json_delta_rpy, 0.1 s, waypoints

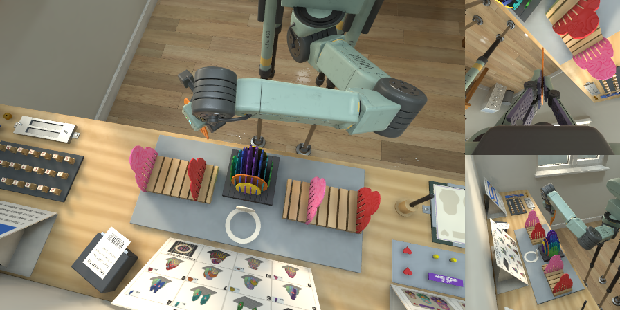R 564 -238 1067, -28 -33 -90, 75 -66 0, 3. Camera 870 -55 1650, -36 -14 -92, -22 97 -6

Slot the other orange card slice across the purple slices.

{"arm": {"position": {"x": -6.5, "y": 18.1, "z": 2.8}, "rotation": {"roll": 0.0, "pitch": 0.1, "yaw": 4.6}, "grip": 0.00}}
